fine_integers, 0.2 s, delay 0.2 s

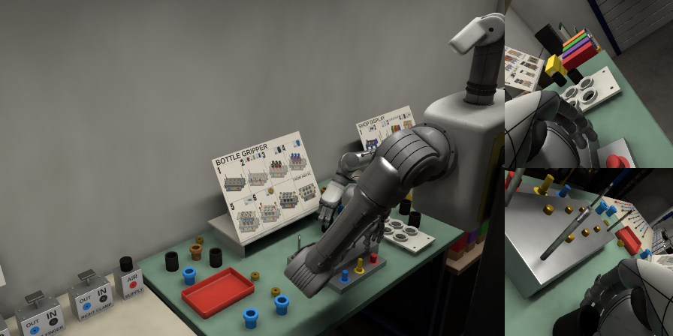R 592 -136 49, 17 5 -98, -25 97 0, 37, tips 14 24 134, 26 77 135, 7 76 135, -11 43 69. L 344 -72 101, 0 0 -100, -16 99 0, 42, tips 14 -20 134, 26 -78 135, 6 -79 135, -11 -45 67. Base. Camera -430 1126 1016, 69 -59 -42, -66 -75 -1
59151,-13603,4867,-3679,29403,367,3660,1418,2364,13369,2582,7689,13510,671,7599,13518,-1073,4335,6880,34395,-7171,10130,2457,-31291,71,4236,1356,-2009,13411,2584,-7833,13516,630,-7898,13540,-1114,-4467,6659,0,0,0

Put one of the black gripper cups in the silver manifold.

59126,-13570,5052,-3677,29399,366,2096,1549,4311,12944,2463,6753,13328,607,6658,13230,-1072,4386,6413,39929,-1582,15079,7217,-30523,70,5575,1257,-1419,13410,2614,-8630,13514,710,-8707,13539,-1113,-4367,7041,3,2,4
